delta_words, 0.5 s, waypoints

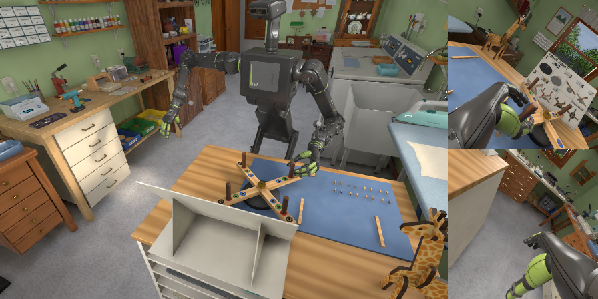R -315 640 1146, 0 100 0, -54 0 -84, 96, tips 15 -12 123, 21 106 124, 4 106 125, -13 107 122, -28 104 102. L 261 564 699, -92 27 -29, -30 0 95, 37, tips 15 -21 124, 24 -72 126, 7 -73 125, -10 -40 62, -22 -39 58. Base. Camera 1503, -2 56 83, 100 3 0

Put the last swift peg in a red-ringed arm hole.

R near 1t500500500 L right 2 up 7 open 39t500523500i500476500m500477500r500500503l501500501 B500500500
